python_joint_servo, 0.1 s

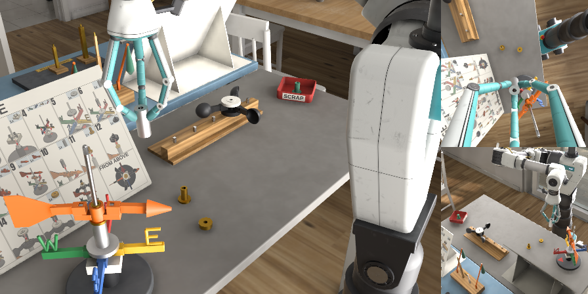R joints 118 18 -90 115 114 -87 -31, 443 73 1043, 0 0 -100, -61 79 0, 17, tips 0 -14 198, 12 8 199, -14 8 199. Torso joints 300. Base. Camera -71 625 1462, 45 -70 -55, -84 -54 0
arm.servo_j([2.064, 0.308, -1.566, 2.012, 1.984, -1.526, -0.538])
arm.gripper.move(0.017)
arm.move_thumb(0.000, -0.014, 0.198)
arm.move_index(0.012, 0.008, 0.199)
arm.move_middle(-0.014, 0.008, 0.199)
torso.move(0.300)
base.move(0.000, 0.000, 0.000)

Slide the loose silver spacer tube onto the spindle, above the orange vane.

arm.servo_j([2.122, 0.122, -1.498, 1.800, 2.057, -1.586, -0.534])
arm.gripper.move(0.003)
arm.move_thumb(0.000, -0.004, 0.195)
arm.move_index(-0.005, 0.001, 0.193)
arm.move_middle(0.004, -0.002, 0.192)
